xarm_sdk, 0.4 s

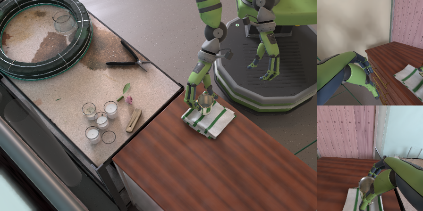R 620 -452 873, 48 19 -86, 55 -82 12, 65, tips 15 -9 144, 23 72 144, 6 71 144. L 497 -252 871, 36 -27 -89, -82 -56 -16, 55, tips 15 -6 146, 23 -76 144, 6 -77 144. Camera 1264 -571 2131, -45 -3 -89, 1 100 -4
right.set_servo_cartesian([620.5, -452.4, 872.6, 171.9, -29.9, 37.9])
right.set_gripper_position(470)
right.move_thumb(14.8, -9.0, 143.7)
right.move_index(23.2, 72.0, 144.1)
right.move_middle(5.8, 70.6, 144.3)
left.set_servo_cartesian([497.4, -252.5, 870.9, -170.0, -24.9, -60.1])
left.set_gripper_position(398)
left.move_thumb(15.2, -6.2, 145.8)
left.move_index(23.0, -76.3, 143.8)
left.move_middle(6.1, -76.7, 143.7)

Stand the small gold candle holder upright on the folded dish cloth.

right.set_servo_cartesian([620.3, -429.6, 835.2, 171.9, -29.8, 40.2])
right.set_gripper_position(361)
right.move_thumb(15.0, 0.7, 146.0)
right.move_index(22.1, 61.5, 140.8)
right.move_middle(5.8, 65.8, 142.9)
left.set_servo_cartesian([497.4, -252.5, 870.8, -170.0, -24.9, -59.9])
left.set_gripper_position(399)
left.move_thumb(14.8, -5.2, 145.6)
left.move_index(23.0, -76.4, 143.8)
